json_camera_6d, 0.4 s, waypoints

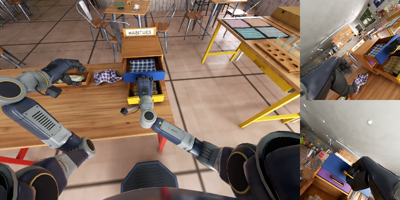R -49 -100 623, -8 -38 92, -6 -92 -38, 0, tips 16 41 122, 20 50 123, 4 51 122, -12 53 121, -28 56 109. L -304 -104 489, 12 11 99, -22 97 -9, 40, tips 15 -19 124, 21 -74 125, 4 -74 125, -12 -75 122, -28 -77 109. Base. Head -6 54. Camera 662, 0 -58 -81
{"right": {"position": [-0.049, -0.100, 0.623], "rotation": [-0.995, 0.085, -0.055, -0.057, -0.921, -0.384], "gripper": 0.000, "thumb": [0.016, 0.041, 0.122], "index": [0.020, 0.050, 0.123], "middle": [0.004, 0.051, 0.122], "ring": [-0.012, 0.053, 0.121], "little": [-0.028, 0.056, 0.109]}, "left": {"position": [-0.304, -0.104, 0.489], "rotation": [0.968, 0.204, -0.146, -0.218, 0.972, -0.085], "gripper": 0.040, "thumb": [0.015, -0.019, 0.124], "index": [0.021, -0.074, 0.125], "middle": [0.004, -0.074, 0.125], "ring": [-0.012, -0.075, 0.122], "little": [-0.028, -0.077, 0.109]}, "base": [0.000, 0.000, 0.000], "head": [-0.098, 0.949]}

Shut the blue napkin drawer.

{"right": {"position": [-0.057, -0.180, 0.675], "rotation": [-0.995, 0.080, -0.058, -0.052, -0.922, -0.384], "gripper": 0.000, "thumb": [0.020, 0.069, 0.108], "index": [0.020, 0.041, 0.119], "middle": [0.004, 0.050, 0.122], "ring": [-0.012, 0.051, 0.120], "little": [-0.027, 0.054, 0.108]}, "left": {"position": [-0.304, -0.104, 0.489], "rotation": [0.968, 0.205, -0.146, -0.218, 0.972, -0.085], "gripper": 0.041, "thumb": [0.015, -0.019, 0.124], "index": [0.021, -0.074, 0.125], "middle": [0.004, -0.075, 0.125], "ring": [-0.012, -0.074, 0.122], "little": [-0.027, -0.077, 0.109]}, "base": [0.000, 0.000, 0.000], "head": [-0.097, 0.949]}
